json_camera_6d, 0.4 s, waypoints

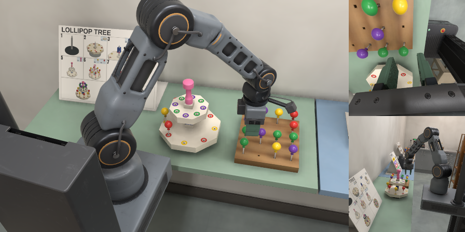R 233 32 1053, 4 76 64, -11 64 -76, 39. Base. Camera 894, -6 -74 -67
{"arm": {"position": [0.233, 0.032, 1.053], "rotation": [0.993, 0.039, -0.111, -0.110, 0.644, -0.757], "gripper": 0.039}, "base": [0.000, 0.000, 0.000]}

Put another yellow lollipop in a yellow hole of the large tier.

{"arm": {"position": [0.308, 0.061, 1.066], "rotation": [0.967, 0.123, -0.224, -0.250, 0.632, -0.733], "gripper": 0.039}, "base": [0.000, 0.000, 0.000]}
